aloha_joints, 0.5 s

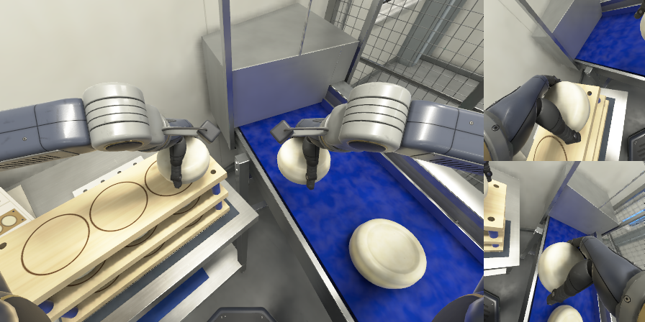R joints 50 95 -80 124 67 -83 70, 428 -133 306, -4 0 -100, 100 9 -4, 96, tips 16 -17 121, 22 116 120, 5 106 125, -12 101 122, -27 99 105. L joints 48 97 -82 123 67 -82 72, 429 124 304, -4 0 -100, -100 9 4, 96, tips 15 14 121, 22 -107 122, 5 -105 125, -12 -102 123, -28 -104 102. Torso joints 650. Base. Head 0 52. Camera 111 1 705, 62 0 -79, 0 -100 0
[0.830, 1.694, -1.427, 2.142, 1.172, -1.429, 1.265, 1.00, 0.015, 0.014, 0.121, 0.022, -0.107, 0.122, 0.005, -0.105, 0.125, -0.012, -0.102, 0.123, -0.028, -0.104, 0.102, 0.868, 1.656, -1.400, 2.156, 1.161, -1.449, 1.223, 1.00, 0.016, -0.017, 0.121, 0.022, 0.116, 0.120, 0.005, 0.106, 0.125, -0.012, 0.101, 0.122, -0.027, 0.099, 0.105, 0.650, 0.000, 0.000, 0.000, -0.001, 0.900]

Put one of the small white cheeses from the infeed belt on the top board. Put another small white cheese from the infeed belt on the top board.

[0.829, 1.698, -1.421, 2.145, 1.176, -1.433, 1.267, 0.94, 0.012, 0.000, 0.123, 0.021, -0.090, 0.126, 0.004, -0.093, 0.126, -0.012, -0.102, 0.123, -0.028, -0.104, 0.103, 0.871, 1.659, -1.394, 2.160, 1.164, -1.452, 1.225, 1.00, 0.011, 0.003, 0.124, 0.018, 0.076, 0.129, 0.006, 0.096, 0.126, -0.011, 0.095, 0.123, -0.028, 0.100, 0.105, 0.651, 0.013, -0.003, 0.294, 0.002, 0.900]
